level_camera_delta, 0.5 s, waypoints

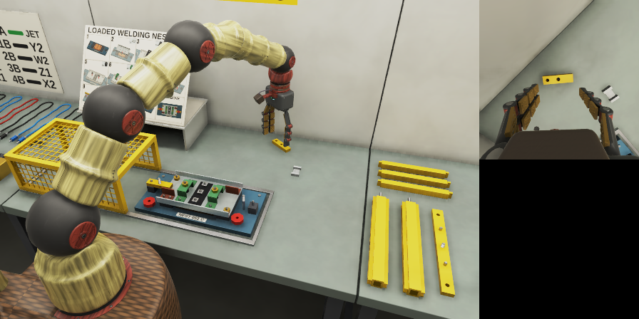R 117 724 1111, -1 100 0, 54 0 -84, 90. Camera 1603, -1 60 80, 100 2 0

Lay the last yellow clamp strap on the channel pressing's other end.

R519506512501495499500
